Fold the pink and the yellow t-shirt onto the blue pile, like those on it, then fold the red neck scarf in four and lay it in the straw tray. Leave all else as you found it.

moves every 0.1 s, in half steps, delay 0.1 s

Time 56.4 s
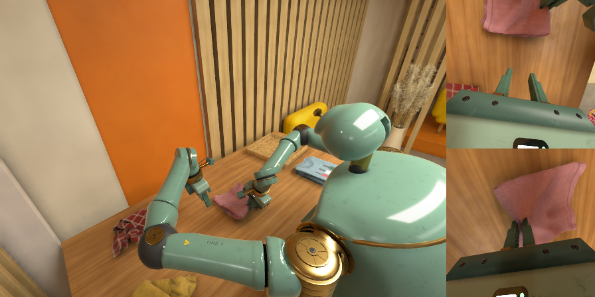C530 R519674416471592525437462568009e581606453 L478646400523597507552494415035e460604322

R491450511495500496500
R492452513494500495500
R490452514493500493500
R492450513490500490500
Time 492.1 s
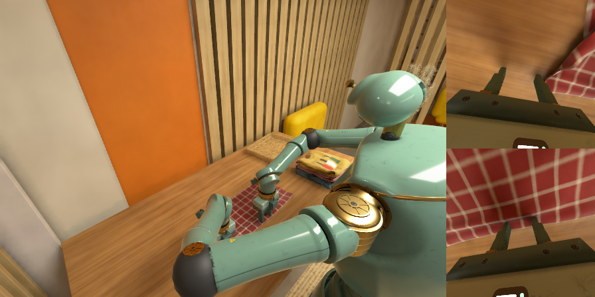C530 R535683405500600506569496572044e589611452 L485679367495600498575505566060e485595302

L494460509500500497500
L490470514502500496497
L487480526500500497507e495482523
L484484543499500496496
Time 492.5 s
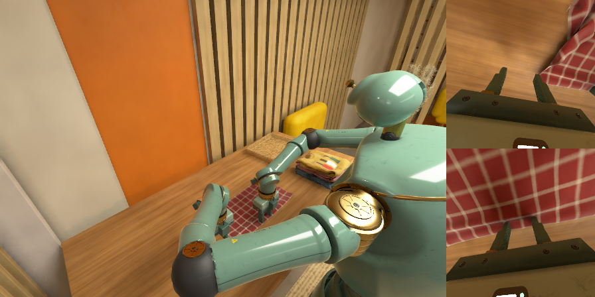C530 R535683405500600506569496572044e589611452 L484669370497600499575503566057e486592301

L482490562498500494500
L481494577498500494491
L485496589499500496500
L489496596499500496488
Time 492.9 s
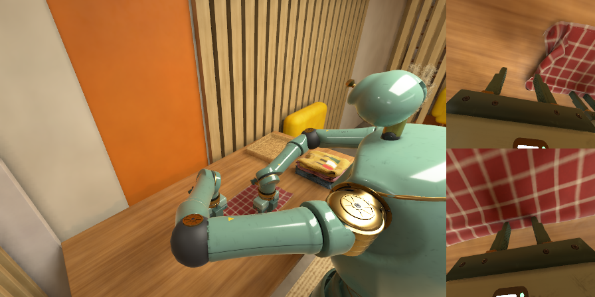C530 R535683405500600506569496572044e589611452 L480664387502600497575500566047e483588319

L495498594499500496500
L505504590499500496500
L514510586499500496500
L525516583
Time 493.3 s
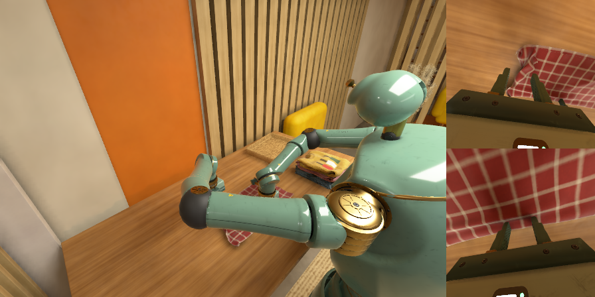C530 R535683405500600506569496572044e589611452 L480663405506600496575498566045e483588335

L537520587499500498500
L542522588496500498500
L544526579
L545526566499500498500
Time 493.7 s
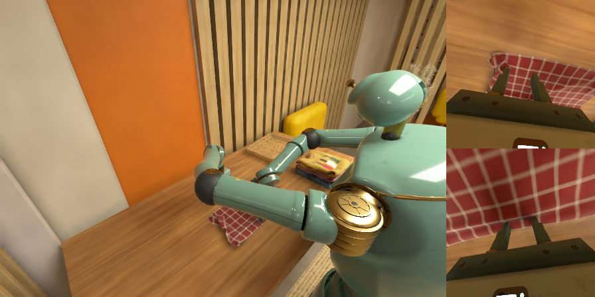C530 R535683405500600506569496572044e589611452 L488665424508599493575498566045e489591355

L543526553499500498500
L537526542
L534528535500500500500
L534532530
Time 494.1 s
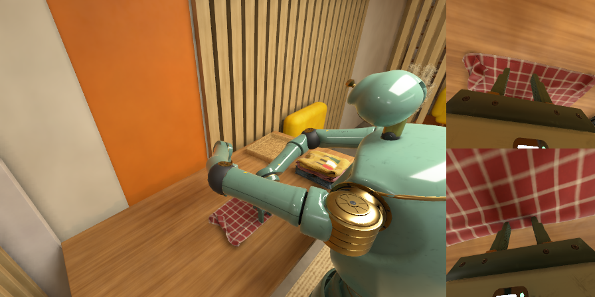C530 R535683405500600506569496572044e589611452 L498669436509599492575498566045e497596371

L530534525500500500500
L526534519
L515524511
hold
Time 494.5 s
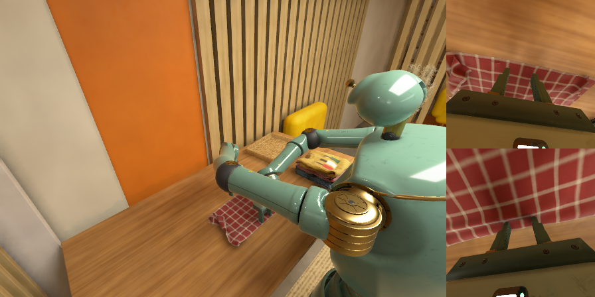C530 R535683405500600506569496572044e589611452 L503674440509599492575498566045e501598375

hold
hold
hold
L498524497
L495536493499498498500
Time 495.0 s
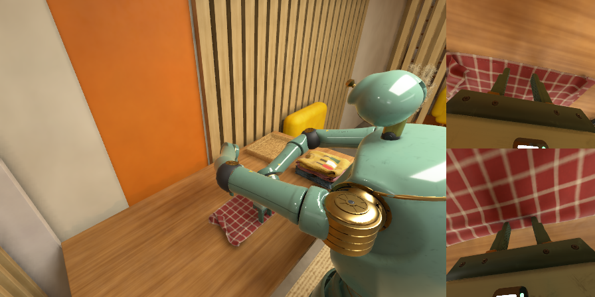C530 R535683405500600506569496572044e589611452 L503675440509599492575498566045e501600375

L494536495
L495532496500498500500
L499530498
L500526500
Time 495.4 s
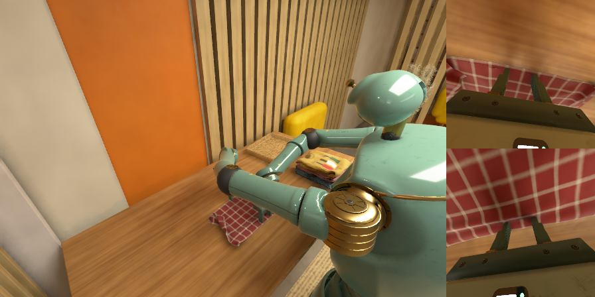C530 R535683405500600506569496572044e589611452 L502680439510599492574498567045e502602375

L500522500
L498520501
hold
L499520498500500500497
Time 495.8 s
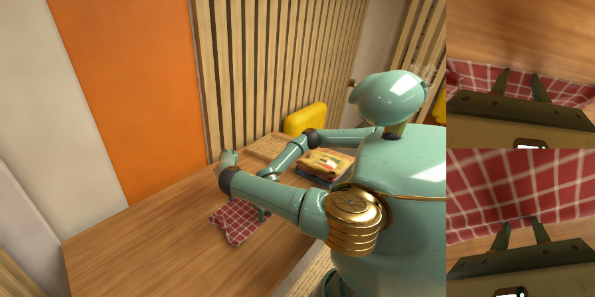C530 R535683405500600506569496572044e589611452 L502681439510599492574498567045e502604376

L499520498500500500490
hold
L500520500499500498509
hold
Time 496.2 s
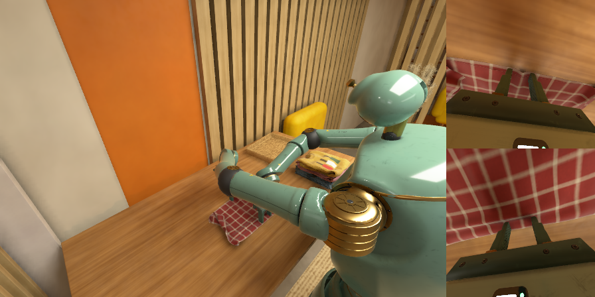C530 R535683405500600506569496572044e589611452 L502681439510599492574498567037e502604376

hold
L500520497500500500500
R501518502499502498493 L500520497500500500494
hold
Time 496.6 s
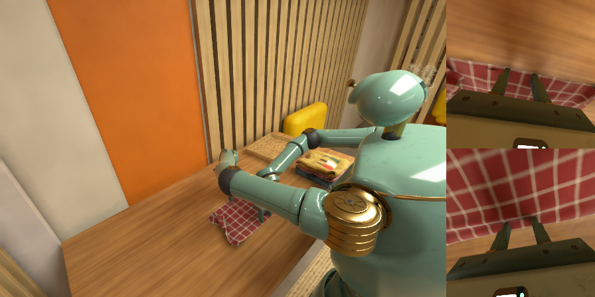C530 R535683405500600506570496572044e589611452 L502681440509599492574498567043e502604376

R501516502500500500500
hold
R501516502500500500495 L502520499499500498494
hold
hold
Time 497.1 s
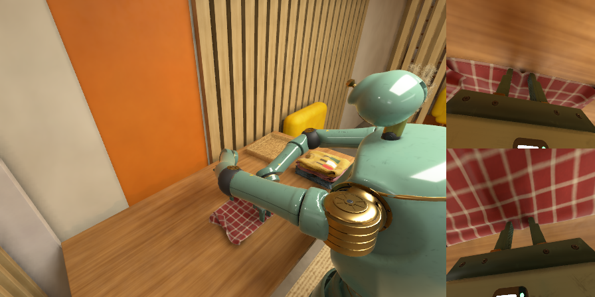C530 R535683405500600506570496572033e589611452 L502681440510599492574498568033e502604376

hold
R501516502499500498494 L500520497500500500494
R500516500
hold
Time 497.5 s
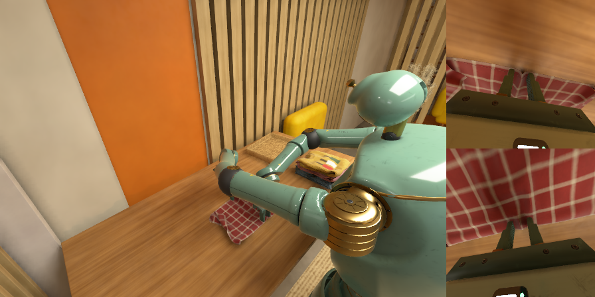C530 R535683405500600506570496572028e589611452 L502681440509599492574498567027e502603376

hold
R501516502500500500494 L500520497499500498494
hold
hold
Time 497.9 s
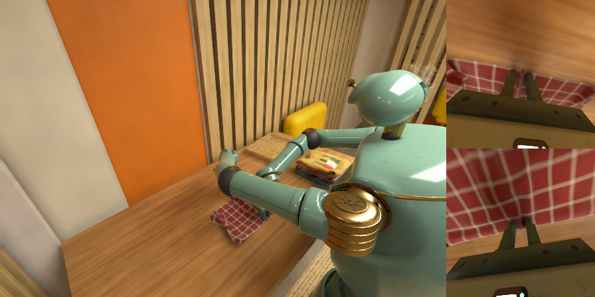C530 R535683405500600506570496572022e589611452 L502681440509599492574498567021e502604376

R500516500
hold
hold
R501516502500500500494 L502520499499500498494
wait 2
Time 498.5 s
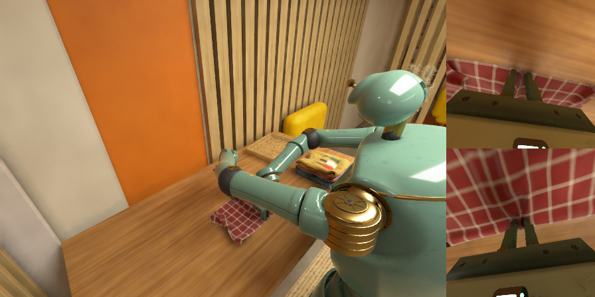C530 R535683405500600506570496572017e589611452 L502681440510599492574498568016e502604376

L500520497
R500516500499500498493 L500520497500500500494
hold
hold
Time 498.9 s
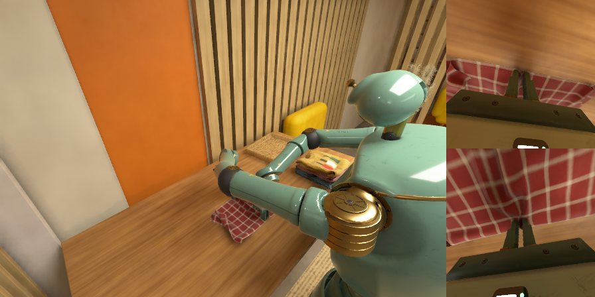C530 R535683405500600506569496572010e589611452 L502681440509599492574498568011e502604376

R501516502500500500497 L502520499499500498497
L502520499499500498497
R503516500500502500503
R502516499500502500495
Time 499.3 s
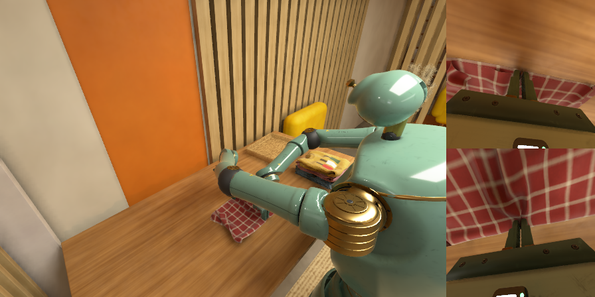C530 R535683405500600506569496572005e589611452 L502681440510599492574498568007e502604376

hold
hold
R501516502
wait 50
R502502499 L502506499500500500500
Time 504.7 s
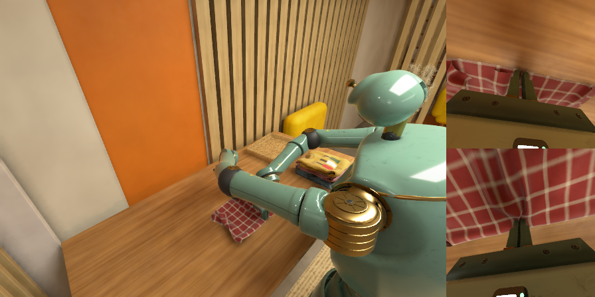C530 R535683405499600506570496571002e589611452 L502681440510599492574498568007e502604376

R502486499502500499500 L502490499
R502476499 L499478498501500502495
R502474499500498500500 L500474497
R502474499 L500474500501500502500
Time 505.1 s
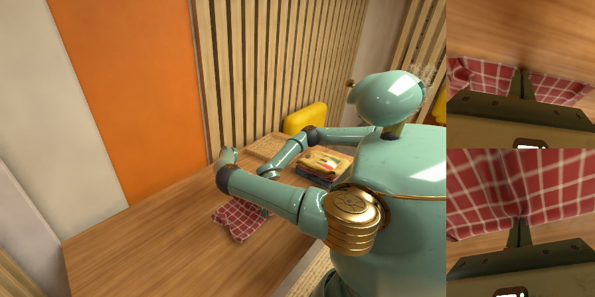C530 R535678405500600507570496572002e589608452 L502677439509599492574499568003e501601375

R502474499501500502500 L500474500501500502500
R502476499e501486504 L500474497501500502500
R500480500 L500476500503500500500
R500492500 L501490502
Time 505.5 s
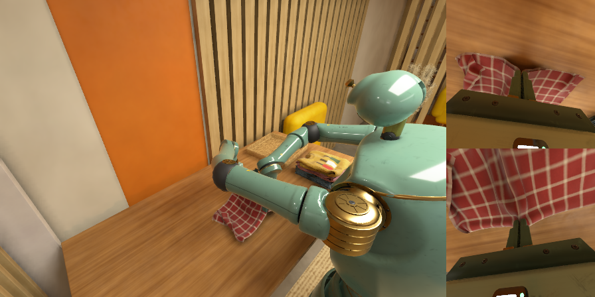C530 R535669405499600507569496572002e589603454 L502668439508600494574498567003e499595373

L500504500
hold
R502510499
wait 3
L500510497
hold
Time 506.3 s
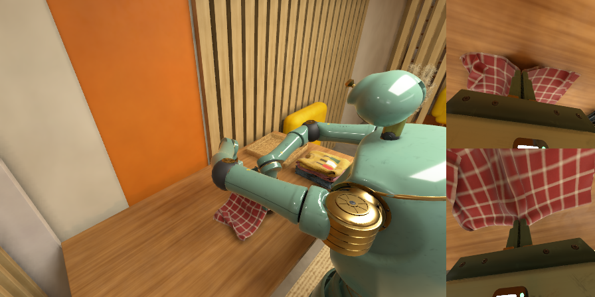C530 R535669405499600507570496572002e589603454 L502667439508600494574498567003e499594372

hold
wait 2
R502490499500498500500 L503490500501500502500
R502470499503498500500 L504472499502500503500
R500464497 L503466498
